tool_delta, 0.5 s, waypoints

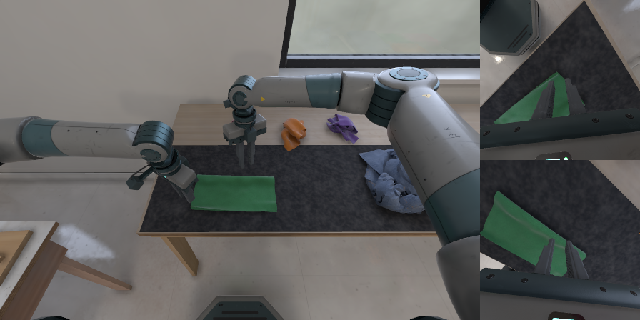R 22 539 458, 4 100 -9, 89 0 46, 24. L -169 553 331, 5 100 9, -84 -1 55, 24. Base. Head 0 49. Camera 628, 0 75 66, 100 0 0

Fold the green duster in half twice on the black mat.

R574333522507494558500 L503496516492494437500 B500500500
